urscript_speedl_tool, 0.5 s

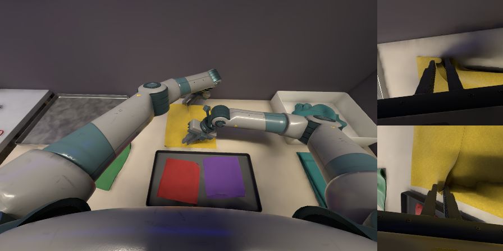R -14 634 331, -53 85 2, 85 53 -4, 15. L -17 635 611, -52 84 16, 85 52 5, 24. Base. Camera 663, 0 83 56, 100 0 0

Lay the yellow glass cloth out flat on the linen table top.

speedl(in_tool([0.000, 0.046, -0.029, -0.65, -0.01, 0.01]), a=5) # right
rq_move(202) # right
speedl(in_tool([-0.002, 0.045, -0.032, -0.64, 0.00, 0.00]), a=5) # left
rq_move(208) # left
set_base([0.000, 0.000, 0.000])
